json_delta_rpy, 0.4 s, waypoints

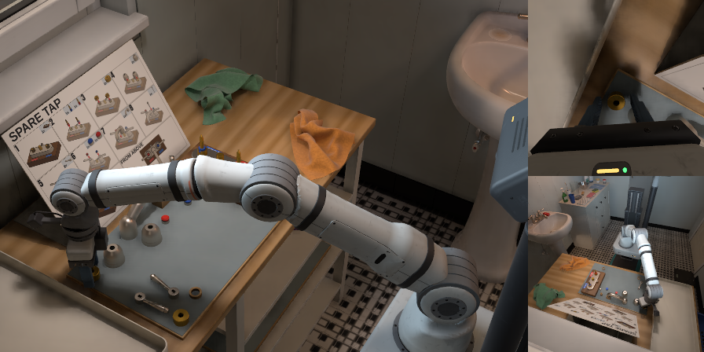R 703 302 30, 0 0 -100, 57 -82 0, 51. Base. Camera -123 968 1215, 39 -63 -67, -84 -54 1

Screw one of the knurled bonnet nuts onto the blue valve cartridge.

{"arm": {"position": {"x": 0.3, "y": 0.0, "z": -3.7}, "rotation": {"roll": 0.2, "pitch": 0.1, "yaw": 0.2}}, "base": {"forward": 0.3, "left": 0.0, "turn_left": 0.0}}
